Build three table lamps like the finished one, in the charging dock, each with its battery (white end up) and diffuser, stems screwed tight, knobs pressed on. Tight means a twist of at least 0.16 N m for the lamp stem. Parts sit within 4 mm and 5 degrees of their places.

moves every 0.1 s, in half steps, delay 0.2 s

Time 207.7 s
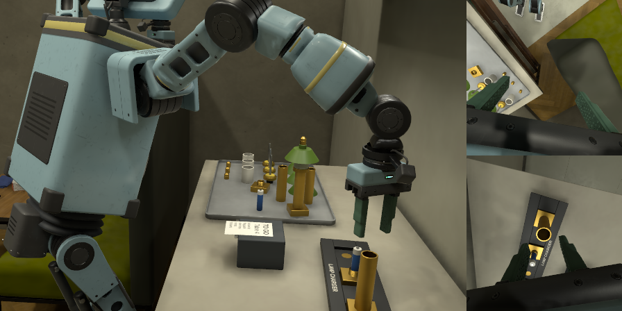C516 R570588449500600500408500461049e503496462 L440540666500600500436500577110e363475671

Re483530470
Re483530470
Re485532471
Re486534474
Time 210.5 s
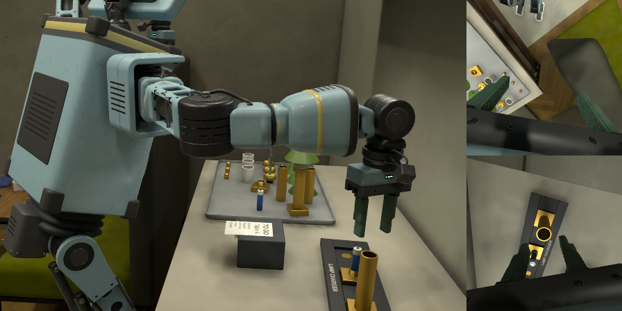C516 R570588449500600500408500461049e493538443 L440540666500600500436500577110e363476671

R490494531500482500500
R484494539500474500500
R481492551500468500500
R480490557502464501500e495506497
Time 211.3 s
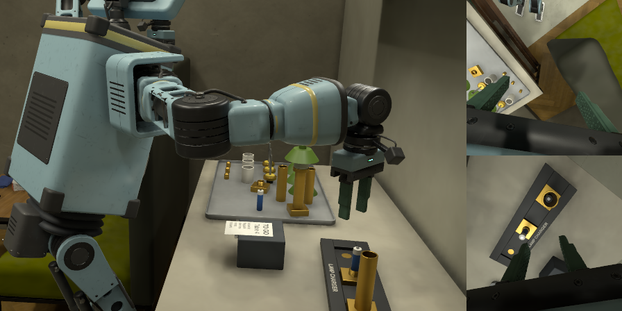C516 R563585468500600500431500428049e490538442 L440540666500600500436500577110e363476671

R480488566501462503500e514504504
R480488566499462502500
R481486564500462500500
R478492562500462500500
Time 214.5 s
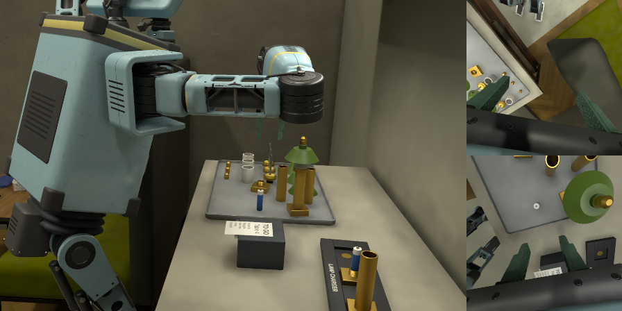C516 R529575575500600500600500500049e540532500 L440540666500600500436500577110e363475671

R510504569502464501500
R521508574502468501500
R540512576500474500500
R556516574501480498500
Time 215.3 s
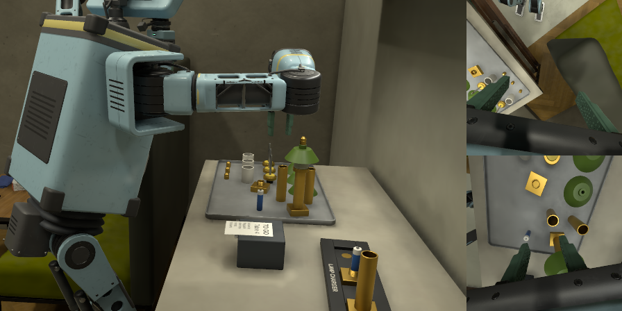C516 R543582604499600499592501538049e542535528 L440540666500600500436500577110e363475671

R505546503
R500532500
R499514502
hold
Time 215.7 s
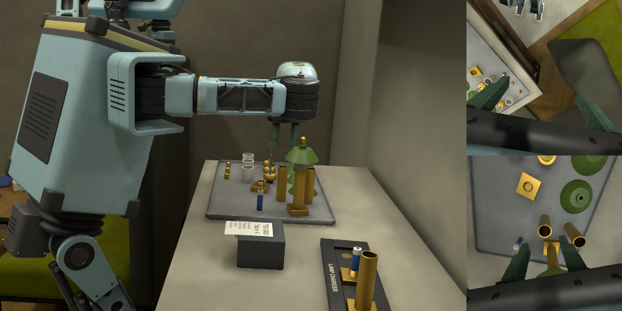C516 R545591606500600500592500539049e542539528 L440540666500600500436500577110e363476671

hold
hold
R501502498
R501506498
R500510500
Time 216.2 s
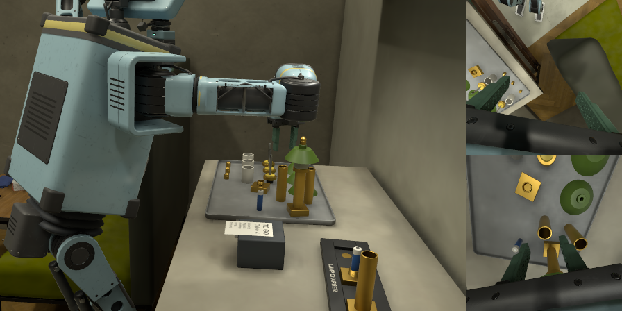C516 R545592606500600501592500539049e542539528 L440540666500600500436500577110e363475671

R500512500
R500512500
R501512498
R500512500500500500503
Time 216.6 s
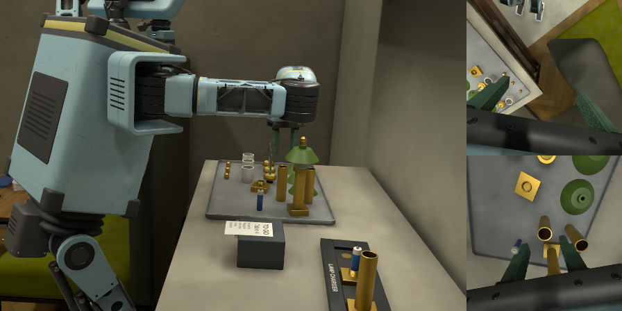C516 R545595605500600500592500539049e542541528 L440540666500600500436500577110e363475671

R498512499
R498512499
R500512500
R500512500498500499503
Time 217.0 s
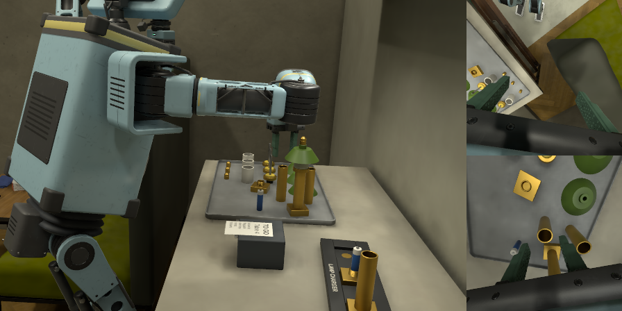C516 R545597605500600500592500539049e542542528 L440540666500600500436500577110e363475671

R500512500498500499503
R500512500500500500495
R500512500
R501510498
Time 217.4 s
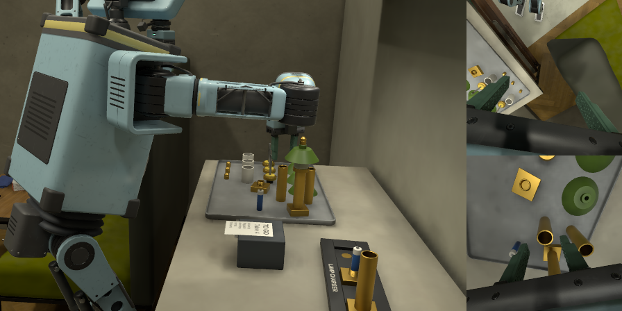C516 R545600605500600500592500539047e542543528 L440540666500600500436500577110e363475671

R501510498
R500512500
R502512501
R502512501
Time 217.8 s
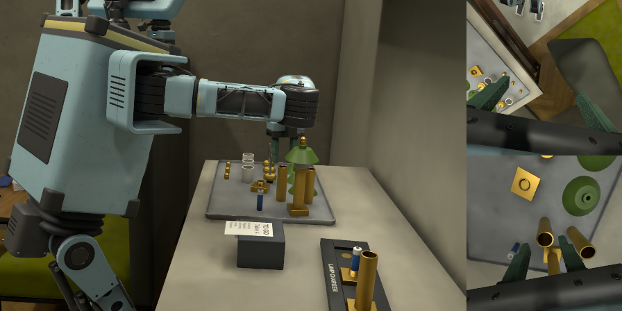C516 R545602605500600500592500539047e542544528 L440540666500600500436500577110e363475671

R500512500
R500512500
R500512500
R500512500
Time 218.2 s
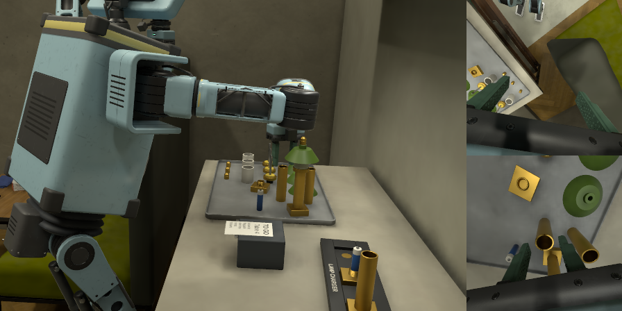C516 R545605605500600500592500539047e542545528 L440540666500600500436500577110e363475671

R500512500
R500512500
R500512500
R500512500
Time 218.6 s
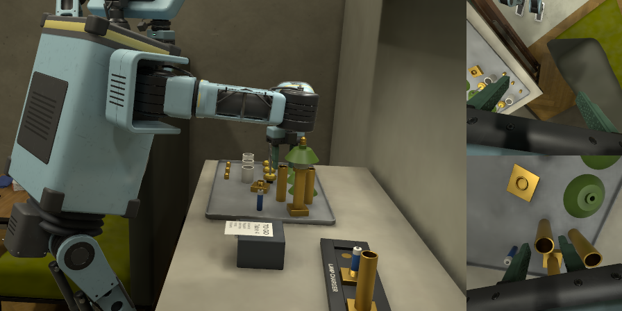C516 R545608605500600500592500539047e542546528 L440540666500600500436500577110e363475671

R500512500
R500512500
R500512500
R500508500
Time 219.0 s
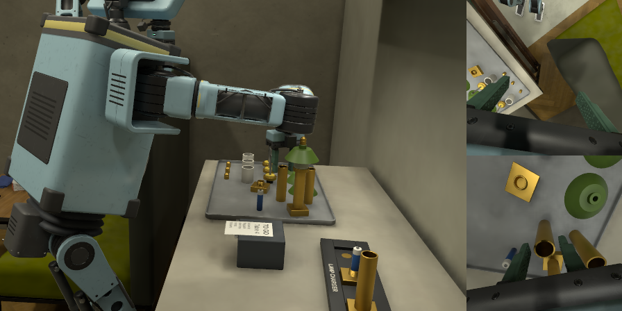C516 R545610605500600500592500539047e542548528 L440540666500600500436500577110e363475671

R500504500
hold
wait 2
R500500500500502500492
hold
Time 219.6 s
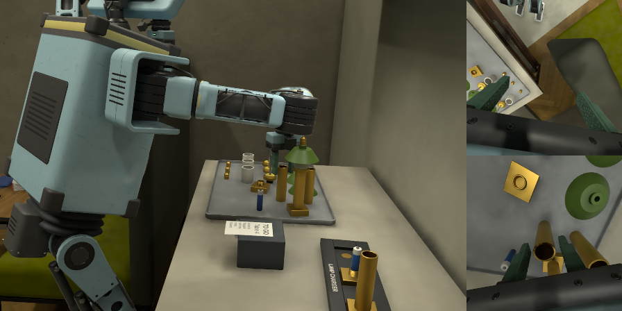C516 R545611605500600500592500539047e541548529 L440540666500600500436500577110e363475671

hold
R500500500500500500492
hold
R500500500500500500492
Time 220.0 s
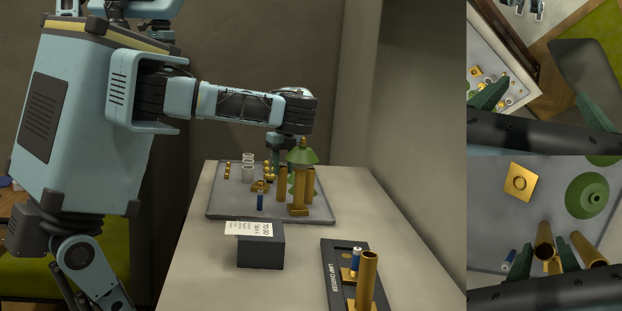C516 R545611605500600500592500538032e541548529 L440540666500600500436500577110e363475671

hold
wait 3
R500488500
R497472501
R497452503
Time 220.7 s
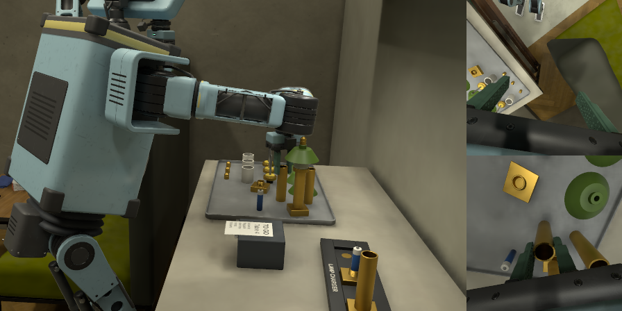C516 R545611605500600500592500538031e541548528 L440540666500600500436500577110e363476671

R494438504
R491422505500498500500
R487412500
R471408487e502454490
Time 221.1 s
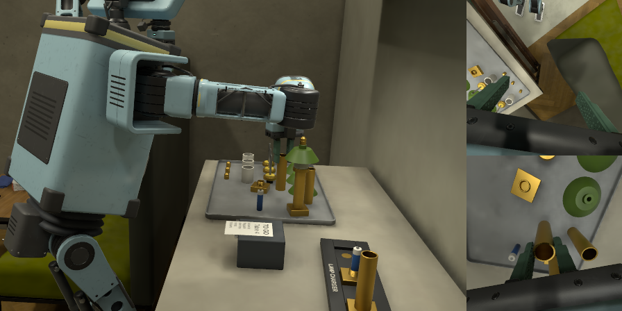C516 R544598606500600500592500539031e542543529 L440540666500600500436500577110e363475671

R455416468
R441432451
R436448439
R441462427
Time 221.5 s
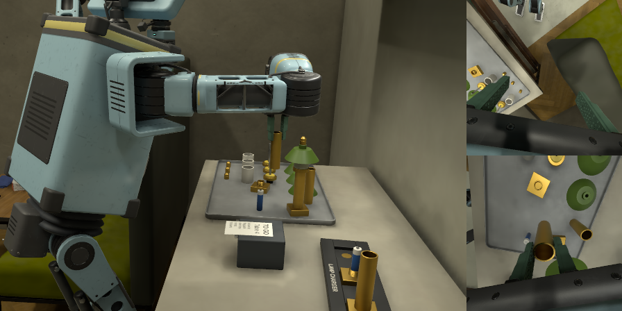C516 R535580600500600500592500539031e542534523 L440540666500600500436500577110e363476671

R454470415499504502500
R475480402499508502500
R493490395497512501500e482494397
R507498395497512501500
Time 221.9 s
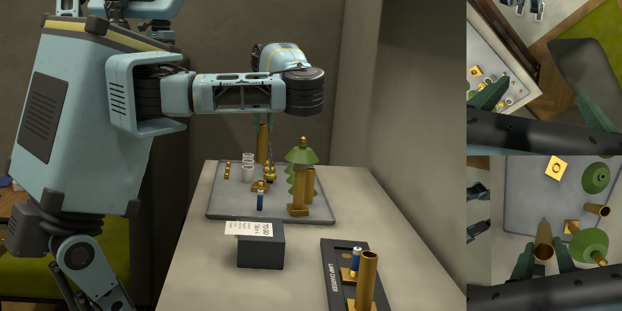C516 R525573582500600500593500536031e542532507 L440540666500600500436500577110e363476671

R515500397500512500500
R519504398500512500500
R523502398500514500500
R528502396499514502500
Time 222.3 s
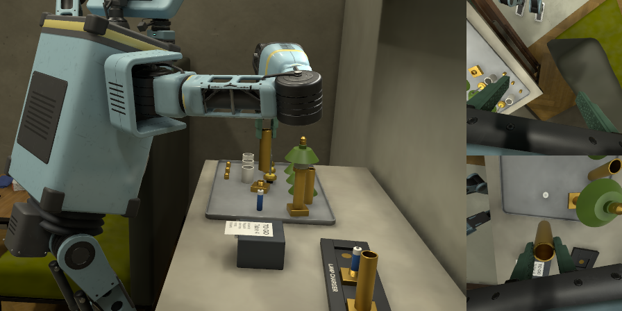C516 R528573560501600500596499528031e534533484 L440540666500600500436500577110e363475671

R534500399499512502500
R538500403498512499500
R545502404498512499500
R548504406498512499500
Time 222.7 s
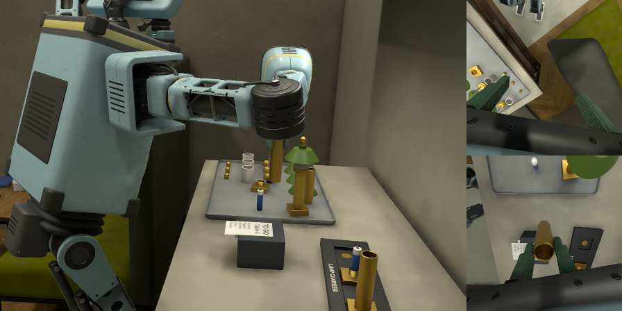C516 R535573538500600500598500518031e521535464 L440540666500600500436500577110e363475671

R550504406500514500500e444510450
R553504410500514500500
R556504412500512500500
R560504413499512497500
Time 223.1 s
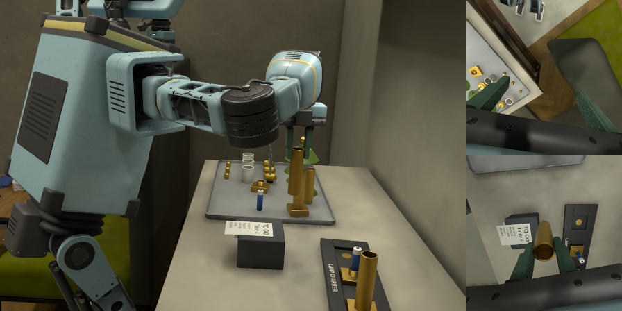C516 R546575517499600500600501509031e509537453 L440540666500600499436500577110e363476671

R562510414498512499500e478504485
R562510419498512499500
R562510423500512500500
R555508429501512498500
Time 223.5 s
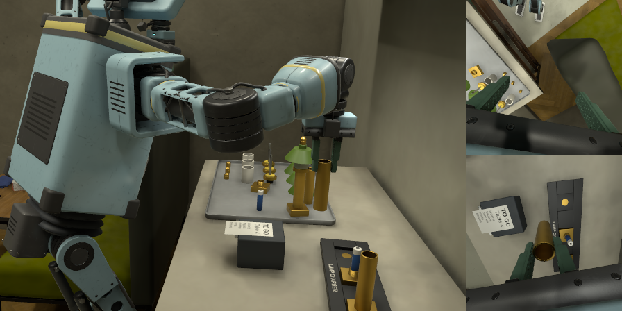C516 R559576499500600500600500500031e503537449 L440540666500600500436500577110e363476671

R548506439499510497500
R539506450498508499500
R530506459498506499500
R522504471498504499500
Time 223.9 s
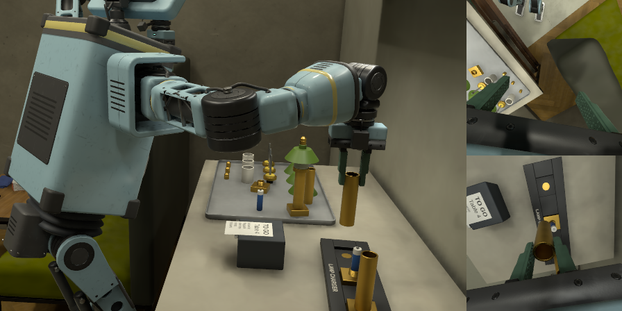C516 R570578485500600500600500492031e503536449 L440540666500600500436500577110e363476671

R516500479500504500500
R510500489
R503500497
hold
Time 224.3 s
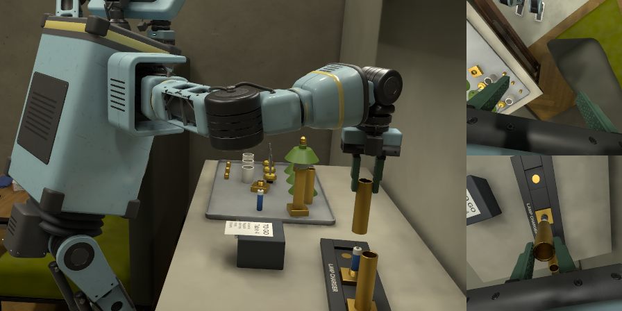C516 R574579480500600500599500489031e504536449 L440540666500600500436500577110e363476671

hold
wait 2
R499504502
R499508502
R500510500e498506499
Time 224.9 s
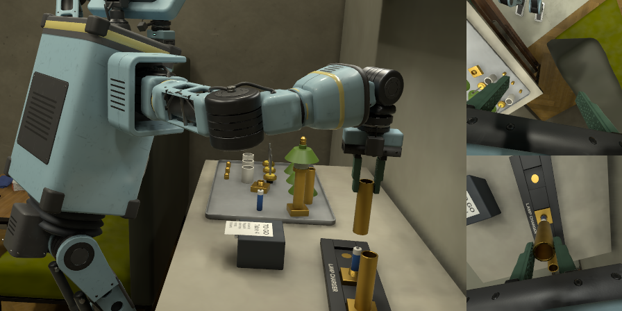C516 R574579480500600500599500489031e504536449 L440540666500600500436500577110e363476671

R500512500
R497512501
R497510501501500498500
R500510500
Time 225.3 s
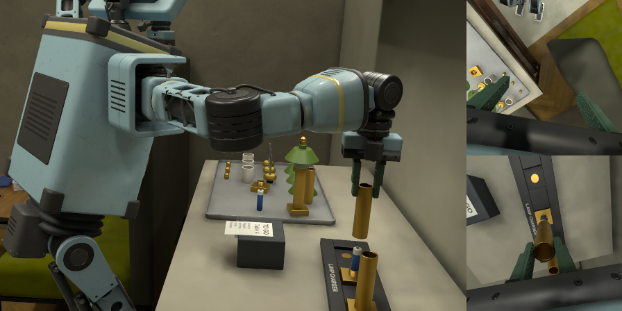C516 R574582480500600500599500489031e504537449 L440540666500600500436500577110e363476671

R500510500
R500510500
R500512500
R500510500
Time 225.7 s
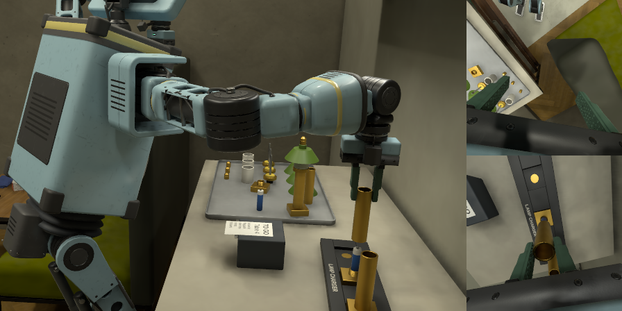C516 R573584480501600500599500489031e503537449 L440540666500600500436500577110e363476671

R498510499
R500510500
R501510498
R501510498
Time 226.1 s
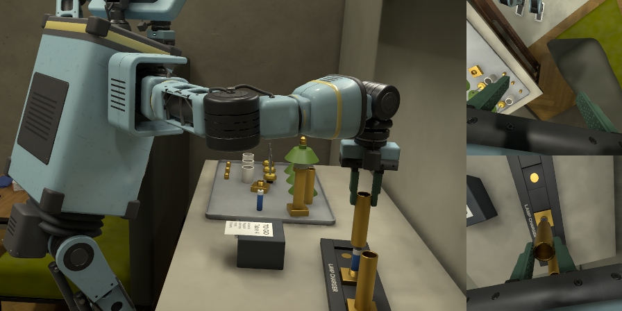C516 R573587480501600500599499489031e503537449 L440540666500600500436500577110e363476671

R500510500
R500510500
R500512500
R500512500
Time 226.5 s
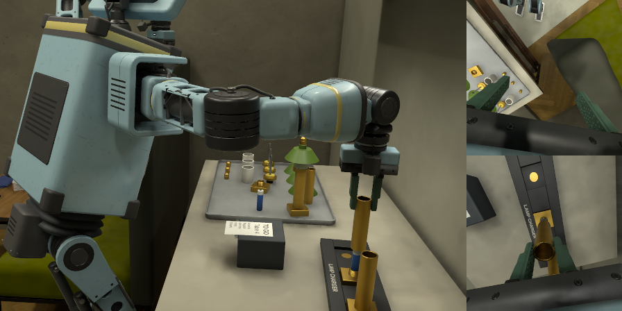C516 R574589480501600500599499489031e503537449 L440540666500600500436500577110e363476671

R500510500
R500510500
R500512500
R500512500
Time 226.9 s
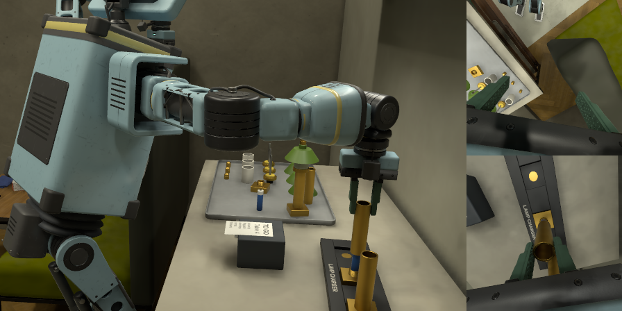C516 R574591480501600500599499489031e503537449 L440540666500600500436500577110e363476671

R500510500
R500510500
R500510500
R500510500
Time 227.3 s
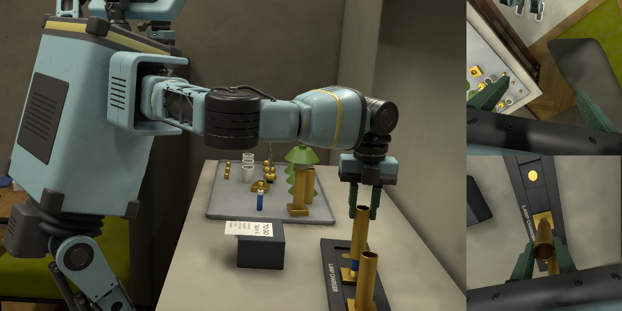C516 R574594480501600500599499489031e503537449 L440540666500600500436500577110e363476671

R500510500
R498510499
R498510499
R500510500
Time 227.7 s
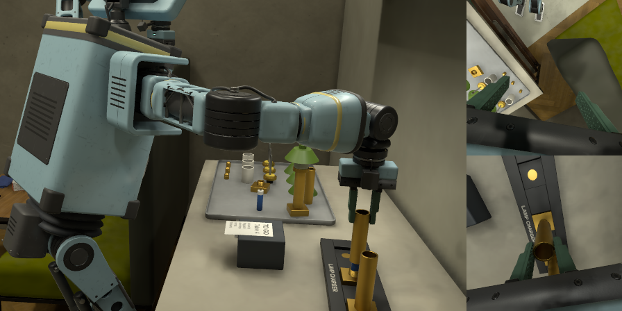C516 R574596480501600500599499489031e503537449 L440540666500600500436500577110e363476671

R500510500
R499510502
hold
R498502499
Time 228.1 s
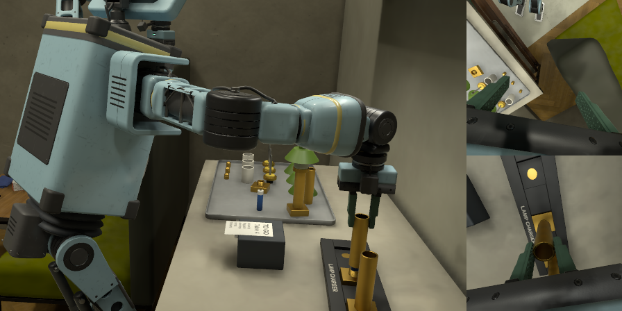C516 R574599480501600500599499489031e503537449 L440540666500600500436500577110e363476671

Re501508498
hold
hold
hold
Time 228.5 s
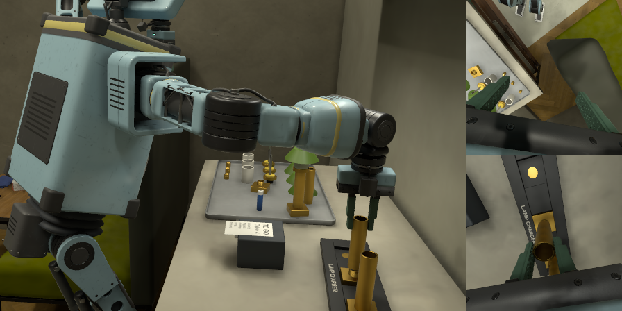C516 R574598480501600501599499489031e503537448 L440539666500600500436500577110e363474670

hold
R500500500
R500502500
R500504500
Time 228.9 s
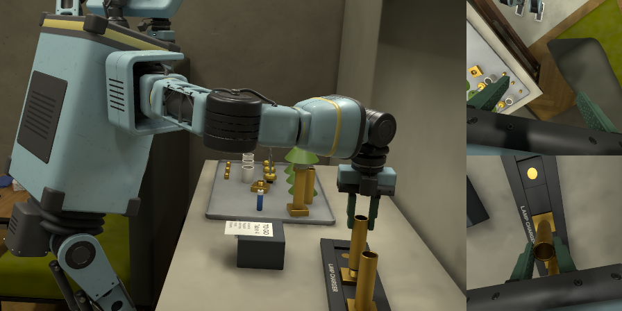C516 R573599480501600500599499489031e503538449 L440540666500600500436500577110e363475671

R502504501
R500504500
R500504500
hold
